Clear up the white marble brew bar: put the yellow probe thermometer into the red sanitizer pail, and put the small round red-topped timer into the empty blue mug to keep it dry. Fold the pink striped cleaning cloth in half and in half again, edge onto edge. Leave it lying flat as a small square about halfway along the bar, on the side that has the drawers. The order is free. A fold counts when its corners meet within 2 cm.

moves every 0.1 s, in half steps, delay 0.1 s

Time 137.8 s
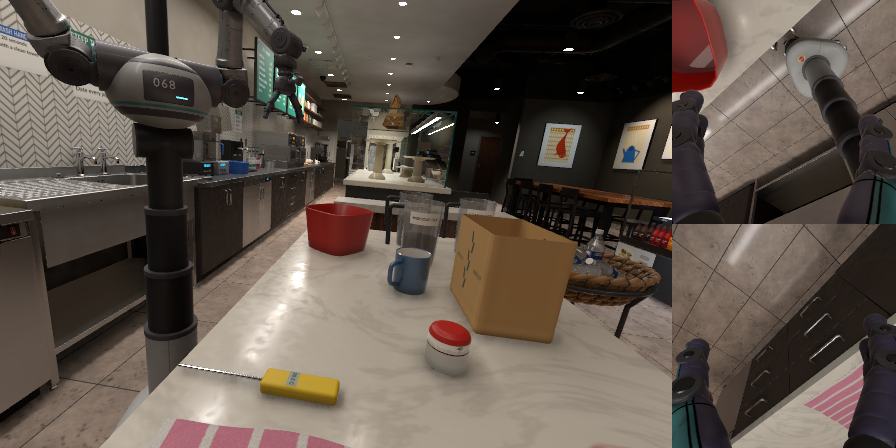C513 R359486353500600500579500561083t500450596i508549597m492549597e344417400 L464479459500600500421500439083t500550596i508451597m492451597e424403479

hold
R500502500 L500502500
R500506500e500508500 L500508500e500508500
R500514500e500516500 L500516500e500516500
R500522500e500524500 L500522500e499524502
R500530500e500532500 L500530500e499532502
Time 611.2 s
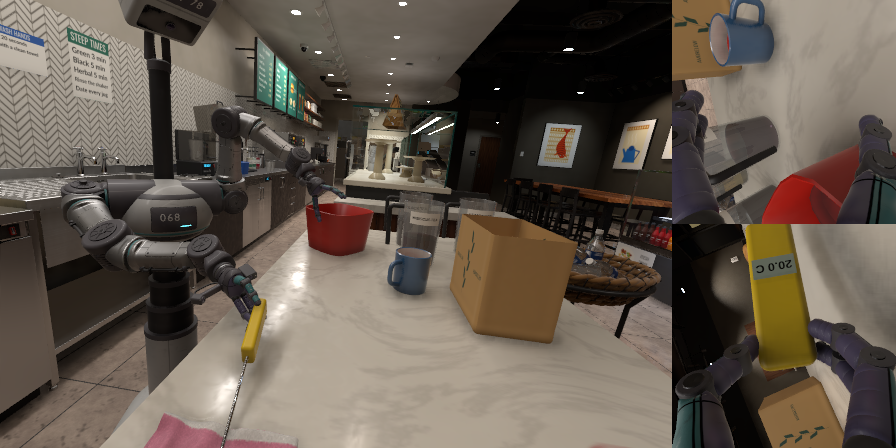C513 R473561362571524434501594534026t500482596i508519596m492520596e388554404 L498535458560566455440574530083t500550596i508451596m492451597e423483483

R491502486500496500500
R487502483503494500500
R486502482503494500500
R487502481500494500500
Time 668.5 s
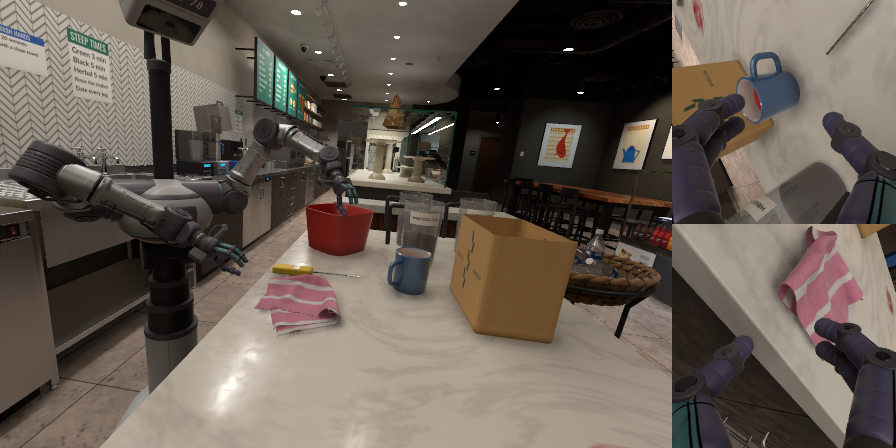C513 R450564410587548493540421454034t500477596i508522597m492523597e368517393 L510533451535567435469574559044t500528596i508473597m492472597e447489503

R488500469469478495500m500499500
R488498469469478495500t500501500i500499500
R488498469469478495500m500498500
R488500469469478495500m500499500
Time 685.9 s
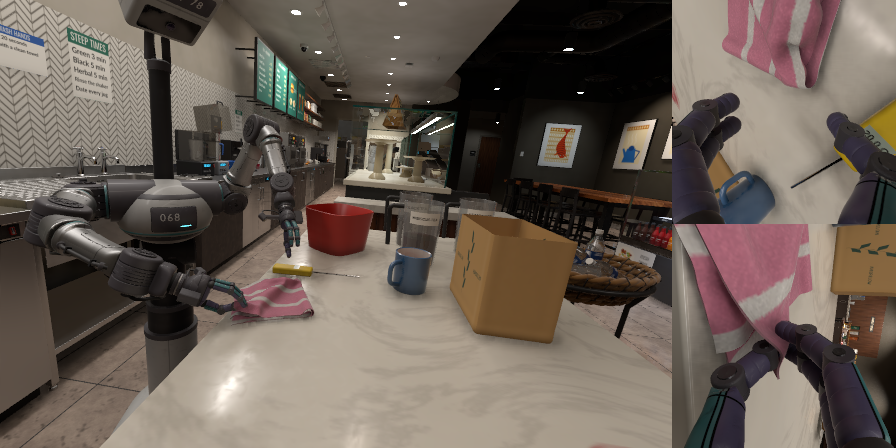C513 R462567377590537523536407509000t500497598i508501597m492502599e374541390 L477556422524574437473567569049t500531596i508470597m492470597e444488486

L495502496502500501500
hold
hold
R496498505499502502500 L500500500
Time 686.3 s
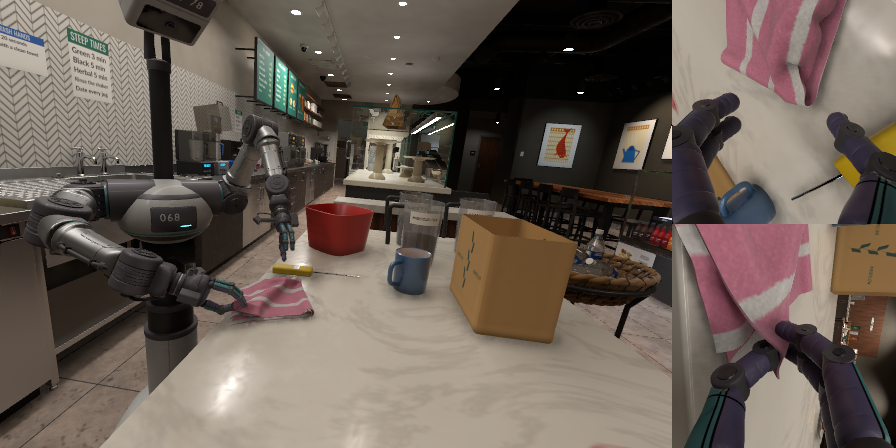C513 R462567377590537523536407509000t500497598i508501597m492502599e374541390 L475557420524575438473567570049t500531596i508470597m492470597e443489484

R493498510499504502500
R491498513500506503500
R491500513499506504500
R491498513499506504500
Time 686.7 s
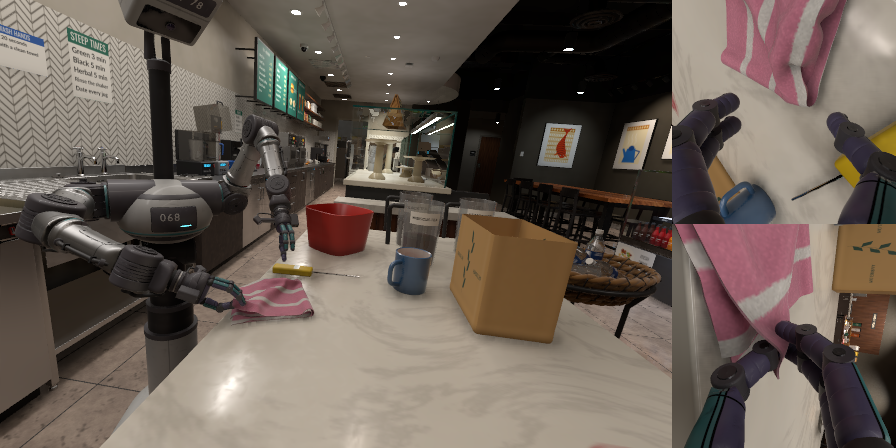C513 R460567379590539520538408508000t500497598i508501597m492502599e371537389 L475557420524575438473567570049t500531596i508470597m492470597e443489484

R491498513499506504500
R494502508498504506500
R500508503497502510500
R503510502498500513500
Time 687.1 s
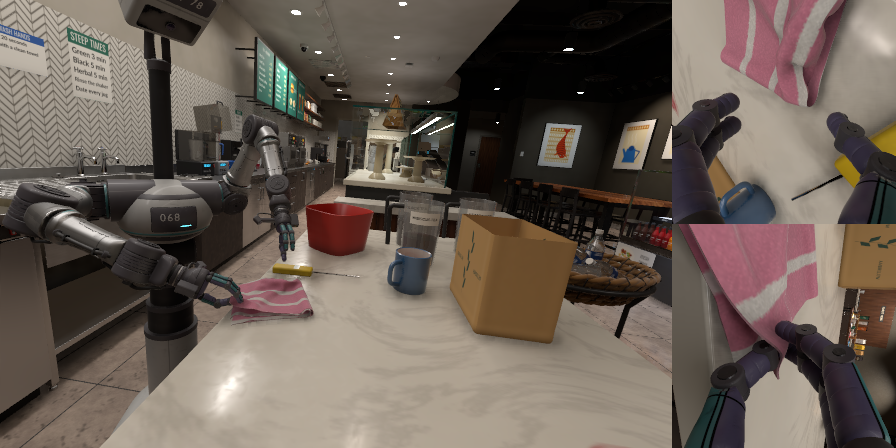C513 R459567381589542517541409508000t500497598i508501597m492502599e369535388 L475557420524575438473567570049t500531596i508470597m492470597e443489484

R502510501498500513500
R500506500499500509500
hold
hold
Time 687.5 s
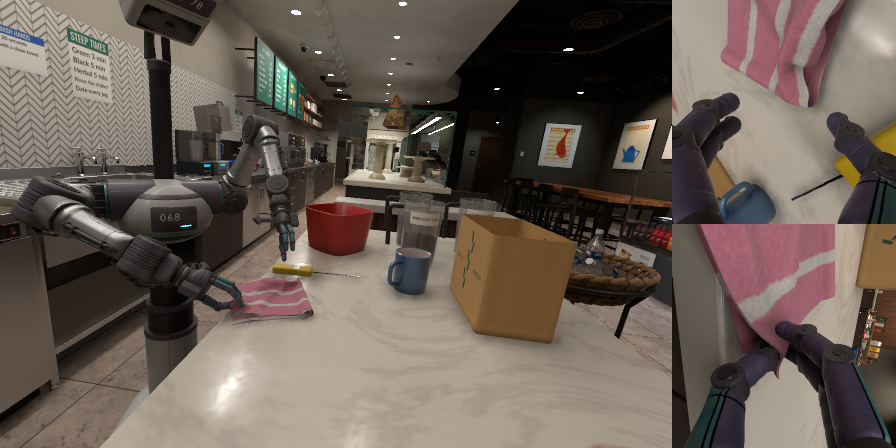C513 R459570381585550516549413509000t500497598i508501597m492502599e372532390 L475557420524575438473567570049t500531596i508470597m492470597e443489484

hold
R502496501t500516490i500490494m500486492
Rt500511494i500493497m500490495
R503496500t500501497i500501499m500499497
R503494500t500502499i500499500m500498498
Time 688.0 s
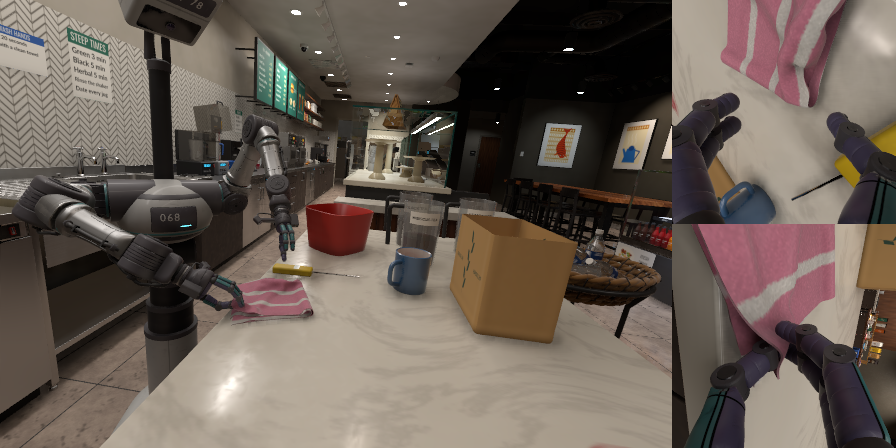C513 R460569381585550516549413509000t500497598i508501597m492502599e372532390 L475557420524575438473567570049t500531596i508470597m492470597e443489484

R502494501t500498499i500503500m500502498
R502494501t500500499m500500498
R502494501t500497498i500506500m500504498
R504494501t500500498i500503499m500501498
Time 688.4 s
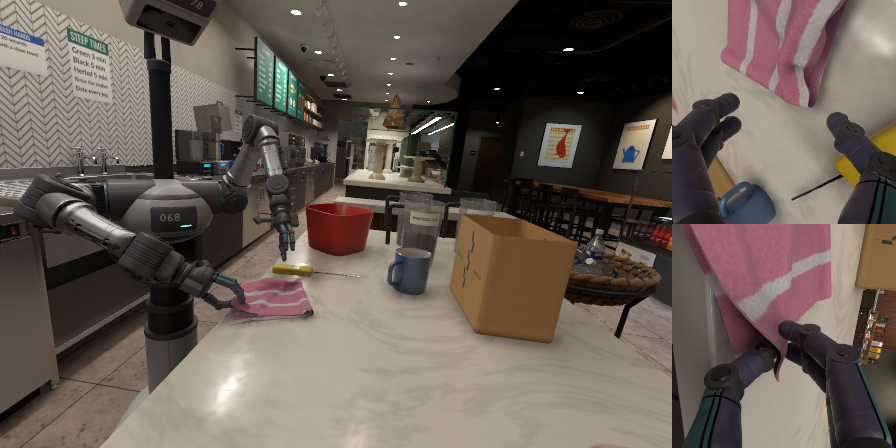C513 R460568381585550516549413509000t500495597i508503597m492504597e373531391 L475557420524575438473567570049t500531596i508470597m492470597e443489484

Rt500496499i500505500m500504500
R500496500t500497500i500502500
R494496498t500494501i500505500m500506501
R488498496t500497501i500502500m500503501
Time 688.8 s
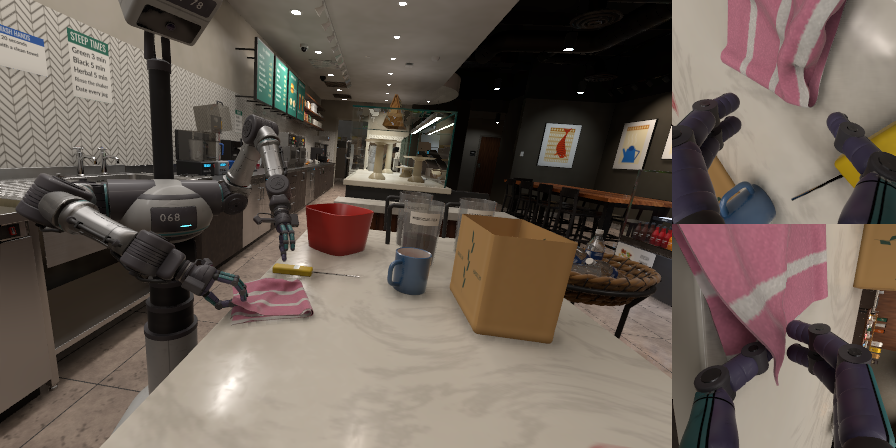C513 R461567381585550516549413509004t500492595i508508597m492507596e373531391 L475557420524575438473567570049t500531596i508470597m492470597e443489484

R482500497t500495501i500505500m500505501
R479500495t500498500i500502500m500502500
R478500493t500495500i500505500m500505500
R476500492t500499500i500501500m500501500
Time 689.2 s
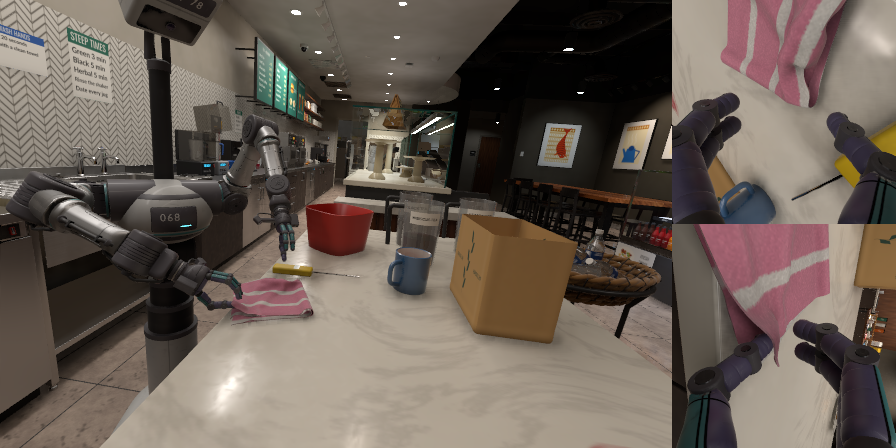C513 R457567380585550516549413509013t500488596i508511597m492511597e369530389 L475557420524575438473567570049t500531596i508470597m492470597e443489484

R479500495t500496500i500504500m500504500
R484500495t500495500i500505500m500505500
hold
hold
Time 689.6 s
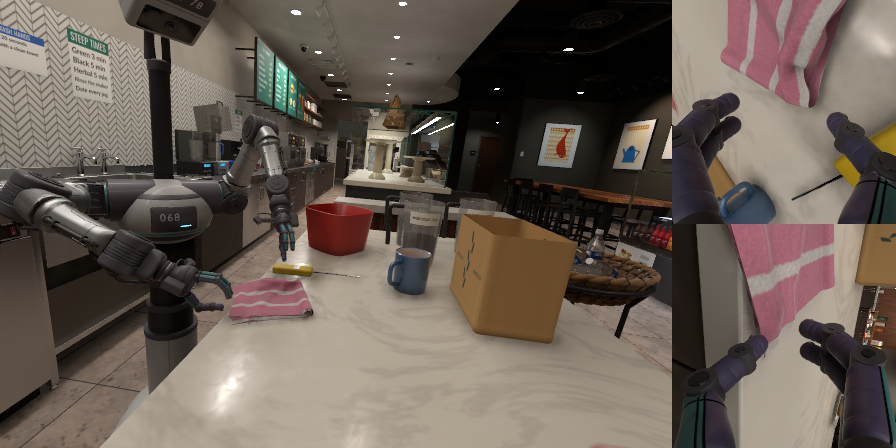C513 R453567379585550516549413509020t500484596i508515597m492515597e366529388 L475557420524575438473567570049t500531596i508470597m492470597e443489484

hold
hold
R504498501499506504500
R512496501499512512500
